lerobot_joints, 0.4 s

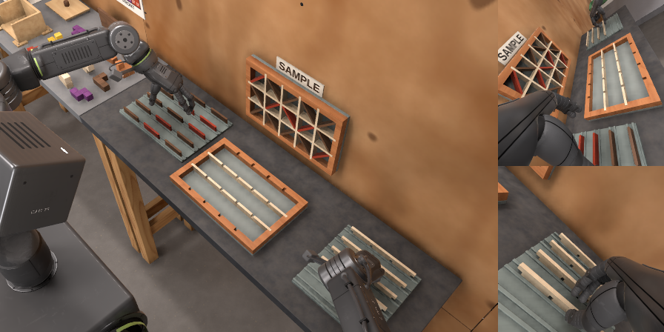R joints 105 60 -125 113 50 -48 72, 533 -259 42, 0 0 -100, 100 1 0, 16, tips 13 25 105, 20 53 105, 6 54 105, -9 33 55, -17 33 50. L joints 89 70 -85 89 115 -66 -45, 528 330 143, 0 0 -100, -50 86 0, 81, tips 13 11 103, 20 -89 104, 6 -90 105, -8 -33 56, -18 -33 50. Torso joints 704. Base. Camera 41 -435 995, 45 45 -78, 71 -70 0
{"right_j1.pos": 104.9, "right_j2.pos": 59.8, "right_j3.pos": -124.7, "right_j4.pos": 112.9, "right_j5.pos": 50.1, "right_j6.pos": -48.4, "right_j7.pos": 71.7, "right_grip.pos": 20, "right_thumb_x.pos": 13.0, "right_thumb_y.pos": 25.0, "right_thumb_z.pos": 104.6, "right_index_x.pos": 20.0, "right_index_y.pos": 53.5, "right_index_z.pos": 105.4, "right_middle_x.pos": 5.6, "right_middle_y.pos": 54.4, "right_middle_z.pos": 105.2, "right_ring_x.pos": -8.5, "right_ring_y.pos": 33.4, "right_ring_z.pos": 55.2, "right_little_x.pos": -17.4, "right_little_y.pos": 32.8, "right_little_z.pos": 50.0, "left_j1.pos": 88.6, "left_j2.pos": 69.9, "left_j3.pos": -85.2, "left_j4.pos": 89.3, "left_j5.pos": 114.8, "left_j6.pos": -65.7, "left_j7.pos": -45.3, "left_grip.pos": 100, "left_thumb_x.pos": 12.7, "left_thumb_y.pos": 10.6, "left_thumb_z.pos": 103.2, "left_index_x.pos": 19.7, "left_index_y.pos": -89.0, "left_index_z.pos": 104.3, "left_middle_x.pos": 5.5, "left_middle_y.pos": -89.5, "left_middle_z.pos": 105.2, "left_ring_x.pos": -8.4, "left_ring_y.pos": -33.4, "left_ring_z.pos": 55.7, "left_little_x.pos": -18.2, "left_little_y.pos": -32.7, "left_little_z.pos": 50.0, "t1.pos": 704.2, "forward.pos": 0.0, "left.pos": 0.0, "turn_left.pos": 0.0}

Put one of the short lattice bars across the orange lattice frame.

{"right_j1.pos": 102.4, "right_j2.pos": 59.4, "right_j3.pos": -124.6, "right_j4.pos": 112.3, "right_j5.pos": 47.3, "right_j6.pos": -47.5, "right_j7.pos": 73.7, "right_grip.pos": 20, "right_thumb_x.pos": 13.1, "right_thumb_y.pos": 24.9, "right_thumb_z.pos": 104.6, "right_index_x.pos": 20.0, "right_index_y.pos": 53.6, "right_index_z.pos": 105.4, "right_middle_x.pos": 5.6, "right_middle_y.pos": 54.5, "right_middle_z.pos": 105.2, "right_ring_x.pos": -8.6, "right_ring_y.pos": 33.5, "right_ring_z.pos": 54.8, "right_little_x.pos": -17.7, "right_little_y.pos": 32.8, "right_little_z.pos": 50.3, "left_j1.pos": 88.6, "left_j2.pos": 69.9, "left_j3.pos": -85.2, "left_j4.pos": 89.3, "left_j5.pos": 114.8, "left_j6.pos": -65.7, "left_j7.pos": -45.3, "left_grip.pos": 100, "left_thumb_x.pos": 12.6, "left_thumb_y.pos": 10.4, "left_thumb_z.pos": 103.3, "left_index_x.pos": 19.2, "left_index_y.pos": -89.1, "left_index_z.pos": 104.2, "left_middle_x.pos": 5.5, "left_middle_y.pos": -89.6, "left_middle_z.pos": 105.3, "left_ring_x.pos": -8.5, "left_ring_y.pos": -33.5, "left_ring_z.pos": 55.6, "left_little_x.pos": -17.9, "left_little_y.pos": -32.8, "left_little_z.pos": 50.4, "t1.pos": 704.2, "forward.pos": 0.1, "left.pos": 0.1, "turn_left.pos": 0.0}
